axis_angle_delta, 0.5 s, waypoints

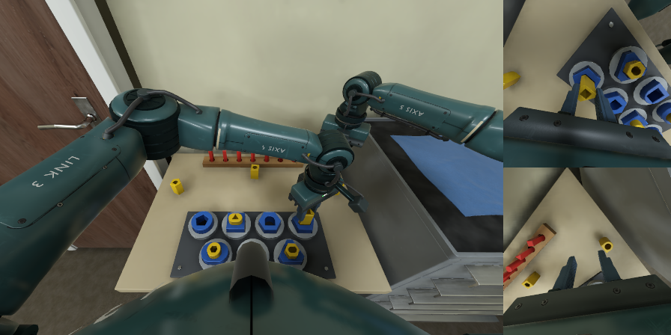R 531 -247 128, 0 0 -100, -50 -87 0, 41. L 365 -143 84, 0 0 -100, -49 87 0, 29. Base. Head 0 46. Camera 110 0 514, 70 0 -72, 0 -100 0

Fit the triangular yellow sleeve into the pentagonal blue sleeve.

left position: -0.1 0.0 -0.5; rotation: 0.15 0.60 -0.79 0.5; gripper: 0.0
base: 0.0 0.0 0.0
